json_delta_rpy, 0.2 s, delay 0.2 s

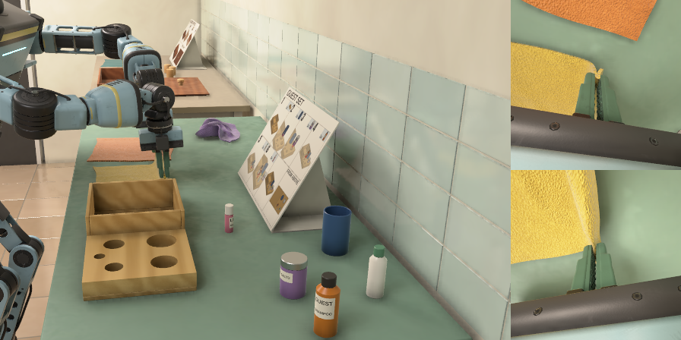R 614 -201 861, 6 1 -100, 97 26 6, 4. L 555 24 861, 5 2 -100, 97 25 5, 5. Base. Camera 862 -1698 1391, 0 95 -33, 100 1 2

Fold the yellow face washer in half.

{"right": {"position": {"x": -30.4, "y": -8.5, "z": 9.9}, "rotation": {"roll": 1.3, "pitch": -4.9, "yaw": -0.1}, "grip": 0.02}, "left": {"position": {"x": -31.5, "y": -9.6, "z": 9.8}, "rotation": {"roll": 1.7, "pitch": -4.6, "yaw": -0.1}, "grip": 0.06}}
